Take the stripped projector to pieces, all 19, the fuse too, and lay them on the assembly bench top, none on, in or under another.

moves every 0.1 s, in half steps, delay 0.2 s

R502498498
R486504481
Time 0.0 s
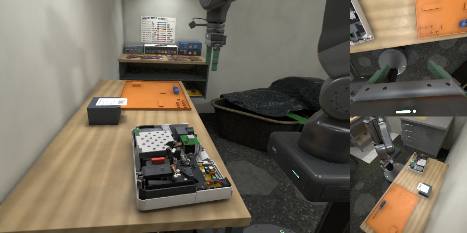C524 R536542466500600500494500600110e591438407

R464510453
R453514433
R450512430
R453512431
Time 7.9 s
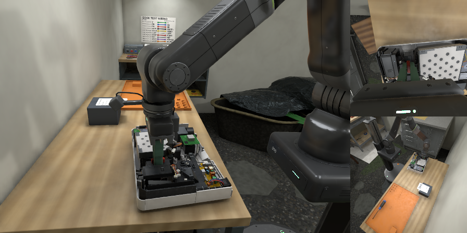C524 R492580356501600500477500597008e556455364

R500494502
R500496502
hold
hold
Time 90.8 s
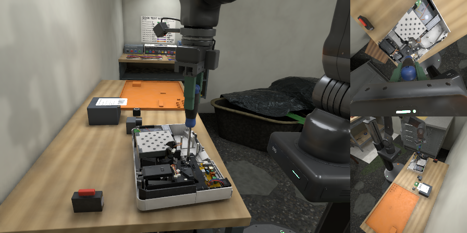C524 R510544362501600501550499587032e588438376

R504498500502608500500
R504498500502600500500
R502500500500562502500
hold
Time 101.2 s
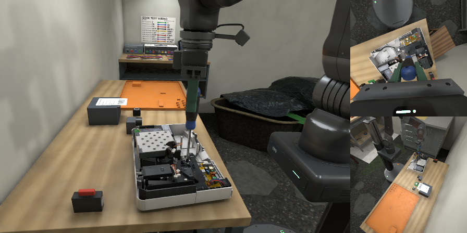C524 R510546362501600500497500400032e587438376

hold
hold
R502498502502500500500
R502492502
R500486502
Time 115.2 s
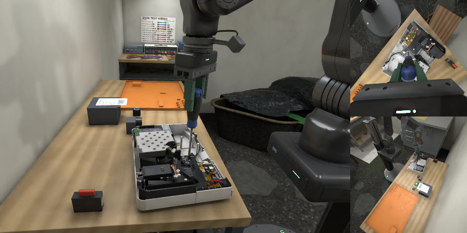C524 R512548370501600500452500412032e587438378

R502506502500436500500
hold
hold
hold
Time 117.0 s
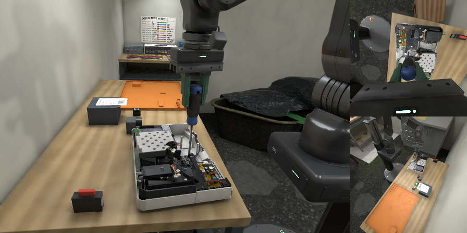C524 R512547370501600501404501471032e588437379

R502498502500608500500
R502498502500606502500
R502498502500606502500
R502498502500608500500
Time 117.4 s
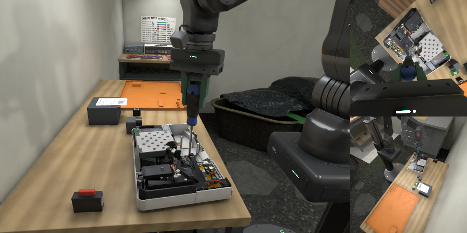C524 R512547370501600501414501550032e588437379

R500498500500608500500
R500500500502608500500
R502500500502608500500
R502498500500608502500
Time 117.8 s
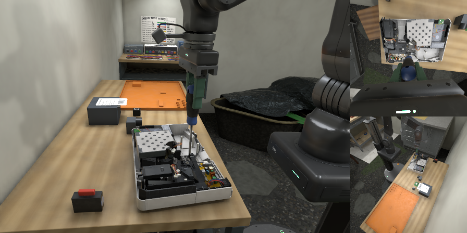C524 R512547370501600500478500597032e588437379

R502498500500608502500
R502498502500608500500
R502498500500608500500
R502498500502608502500
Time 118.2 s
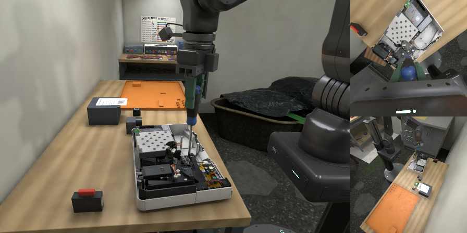C524 R512547370501600501556499583032e588437379

R502498502502606502500
R502498502500600502500
R502498502500562500500
R502498500500522500500
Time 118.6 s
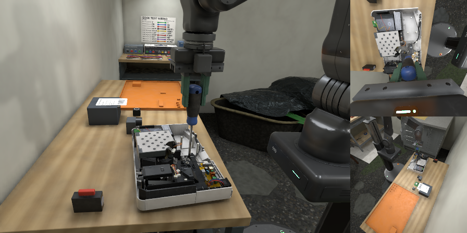C524 R512547370501600501599499516032e588437379

hold
hold
R500504502
R500510500
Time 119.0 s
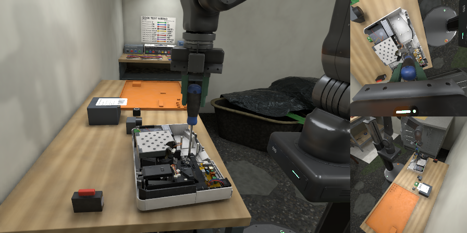C524 R512547370501600501599499487032e588437379

R502510500
R502508500500492500500
R502506502500454500500
R502506500500414500500
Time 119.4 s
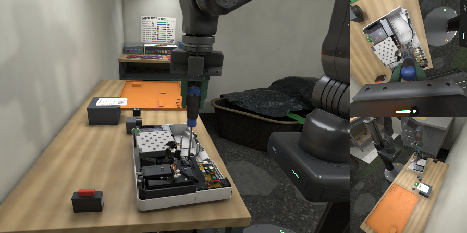C524 R512548370501600501599499488032e587438378

R502506500500396500500
R500504500500392498500
R500506502500392498500
R502506502500392498500
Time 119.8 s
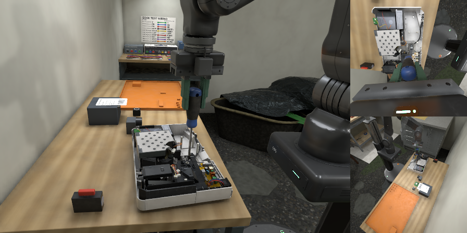C524 R512548370500600501595499531032e587438378

R502506500500390500500
R502506500500390500500
R502506500500392498500
R502506502500392498500
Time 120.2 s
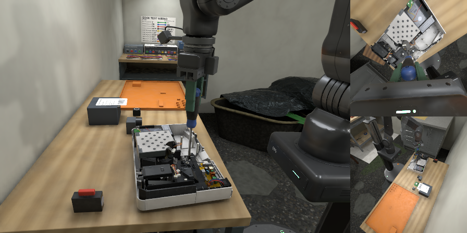C524 R512548370501600500543499590032e587438378

R502506502500390498500
R502506500500390498500
R502506500500392498500
R502506500500392498500
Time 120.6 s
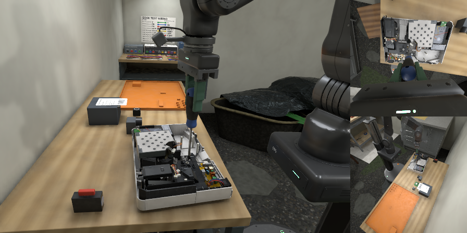C524 R512548370500600500463500593032e587438378

R502506502500392500500
R502506502500392500500
R502506500500390498500
R502506500500390498500
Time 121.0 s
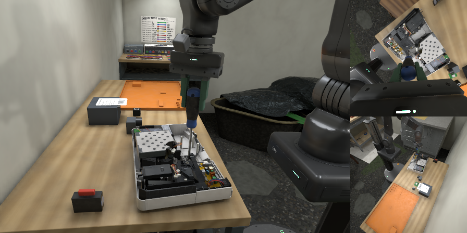C524 R512548369501600501407500536032e587438378

R502506500500392500500
R502504502500392500500
R500504502500390498500
R500504502500390498500
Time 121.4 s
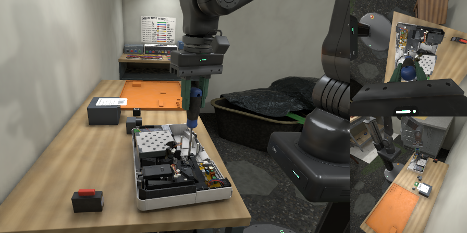C524 R512548369501600501415501447032e587438378

R502504502500392500500
R502504502500400500500
R502504500500436500500
hold
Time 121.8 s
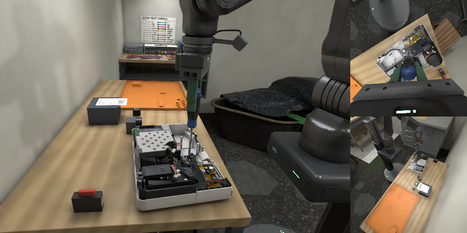C524 R512548370501600500481501402032e587438378

hold
hold
R500500502
R500494502
R502490502
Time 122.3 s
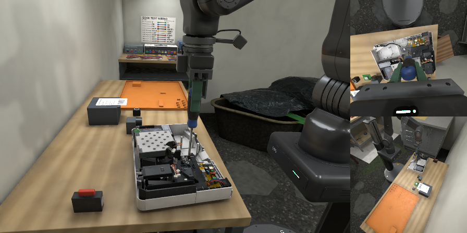C524 R512548370501600501509501400032e587438378

R502488502500508500500
R502490500500544500500
R502494500500586500500
R502498500502604502500
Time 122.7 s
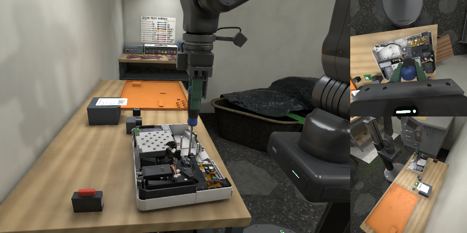C524 R512547370501600501506500400032e588437379

R500500502502606502500
R500500502500606500500
R500498502500608500500
R500500500502608500500
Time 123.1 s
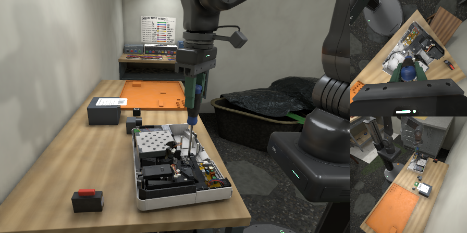C524 R512546370501600501447501415032e588437379

R502500500502608500500
R502500500500608502500
R502498500500608502500
R502498500500608500500
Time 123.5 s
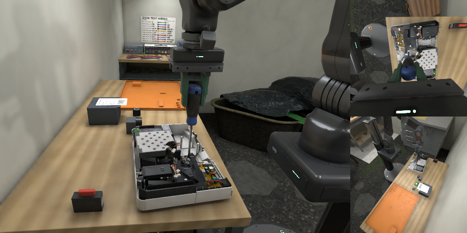C524 R511547370501600501400501491032e588437379

R502498500500606500500
R502500502502606500500
R502500502502608500500
R502498500500608502500
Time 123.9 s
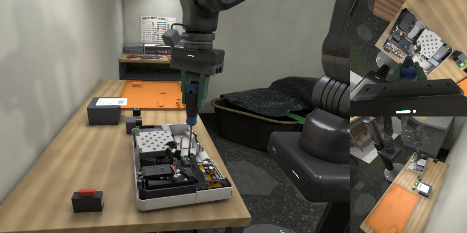C524 R511547370501600500425500566032e588437379

R502498500500608502500
R504498500500608500500
R502498500500608500500
R502498502500608500500
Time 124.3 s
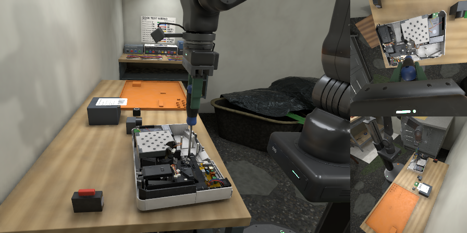C524 R512547370501600501498499600032e588437379

R502498502502608502500
R500498500502608502500
R502498500500606502500
R502498500500606500500
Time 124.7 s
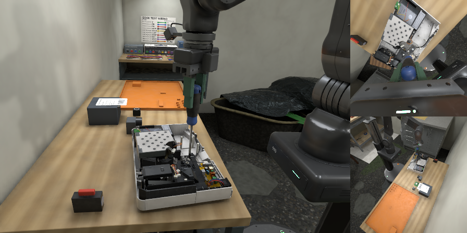C524 R512547370501600501572499570032e588437379

R502498500500600500500
R500500500500564500500
hold
hold
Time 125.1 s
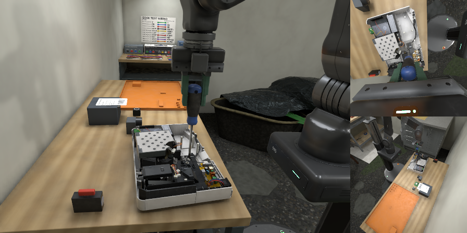C524 R512546370501600501600499498032e588437379

hold
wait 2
R504498502
hold
hold
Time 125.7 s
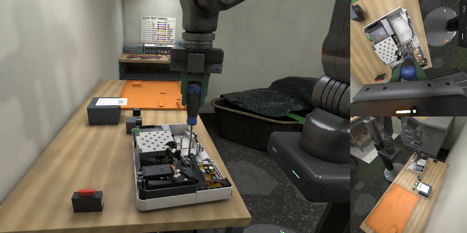C524 R511547370501600500599499488032e588437379

R502498500
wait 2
R502504500
R500510502
R500510502500502500500
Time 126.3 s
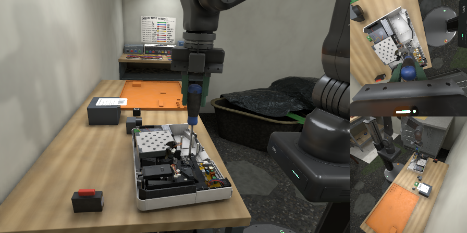C524 R512547370501600500599499488032e588437379

R500508502500494500500
R502506500500454500500
R502506502500414500500
R502506502500396500500
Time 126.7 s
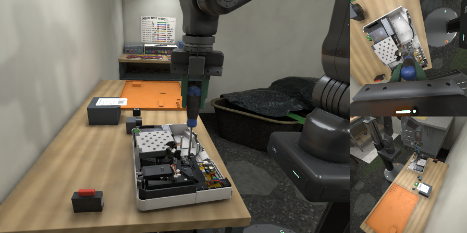C524 R512548370501600501600499495032e587438378

R502504502500392498500
R500504500500392498500
R502504500500392498500
R502504500500392498500
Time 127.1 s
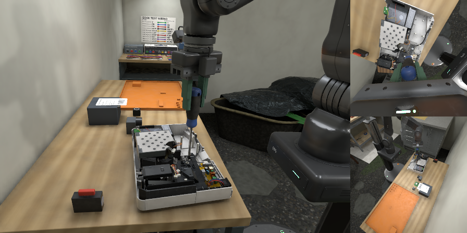C524 R512548370500600500581499558032e587438378

R502504500500392498500
R502504502500392498500
R502504502500390498500
R502504502500390498500
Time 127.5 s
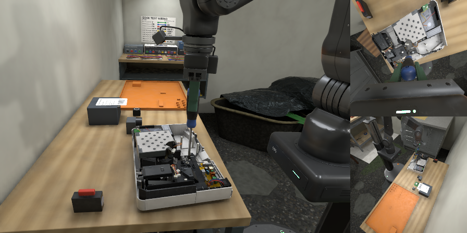C524 R511548370501600501503499600032e587438378

R502504500500392498500
R502504502500392498500
R502504502500392500500
R502504500500392500500
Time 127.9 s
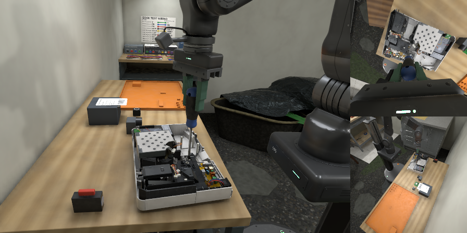C524 R512548370501600500429500571032e587438378

R502504500500392500500
R500504500500390498500
R502506502500390498500
R502506502500392500500
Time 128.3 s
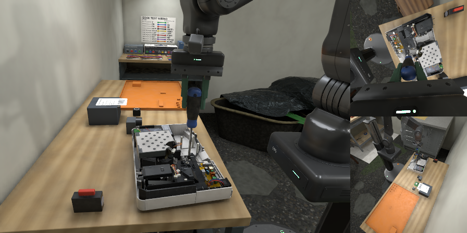C524 R512548370501600500400501497032e587438378

R504506502500392500500
R502506502500392500500
R500506502500392498500
R500506502500392498500
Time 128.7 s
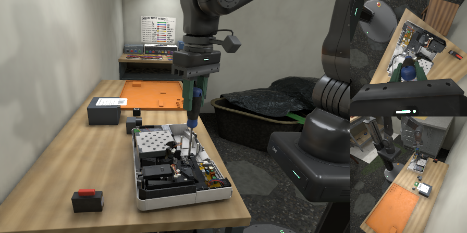C524 R512548370500600500434501424032e587438378

R500506502500398500500
R500506502500436500500
hold
hold
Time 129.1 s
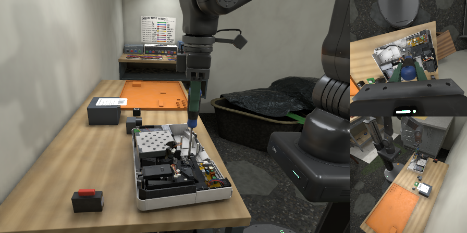C524 R512548370501600500504500400032e587438378

hold
R502500502
R502496502
R500490502
R500488502500506500500
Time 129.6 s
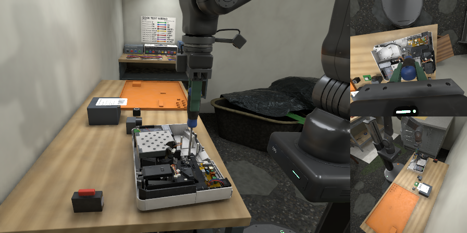C524 R512548370501600500507500400032e587438378

R502492500502544502500
R502496500502586502500
R502498500500604500500
R502498500500606500500
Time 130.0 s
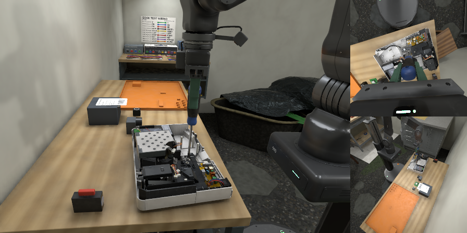C524 R512547370501600501484501401032e588437379

R502500500500608502500
R502500500502608502500
R502498500502608500500
R500498500500606500500
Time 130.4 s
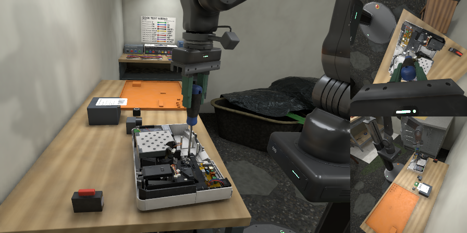C524 R512547370500600501417501444032e588437379

R500498500500606500500
R502498502500608500500
R502498502500608502500
R502498502502608502500
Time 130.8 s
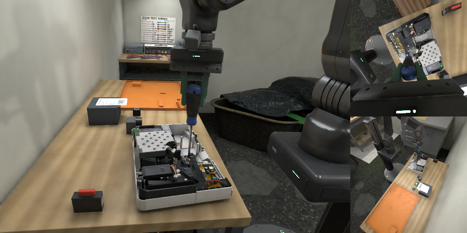C524 R511546370501600501402501522032e588437379

R502498500502608500500
R502498500500608500500
R502500500500608502500
R502500500500608502500
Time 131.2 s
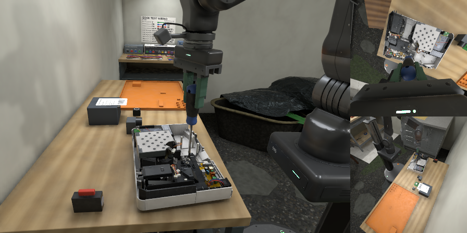C524 R511546370501600501450500586032e588437379

R502498500500606500500
R502498500500608500500
R502498502500608500500
R502498502500608502500
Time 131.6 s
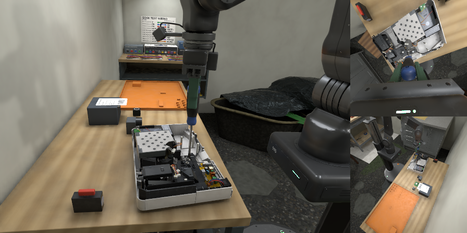C524 R511546370501600501528499596032e588437379

R502498502502608502500
R502498500502608500500
R500498500500606500500
R500500502500600502500
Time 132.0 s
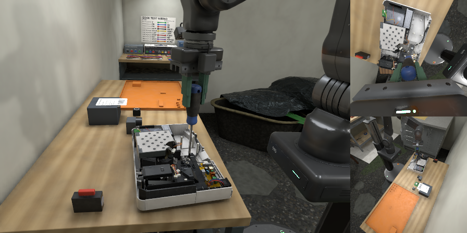C524 R512546370501600501585499553032e588437379

R502500502500562502500
R502498500500522500500
hold
hold
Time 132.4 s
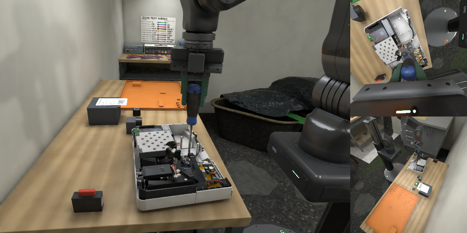C524 R511547370501600501599499489032e588437379

R502504502
R502510502
R502510500
R502508500500494500500
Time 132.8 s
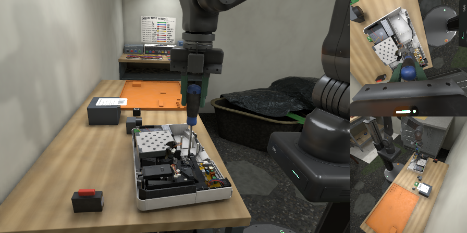C524 R511547370501600501599499487032e588437379

R502504500500460500500
R502504502500424500500
R502504500498406500500
R500504500498402500500
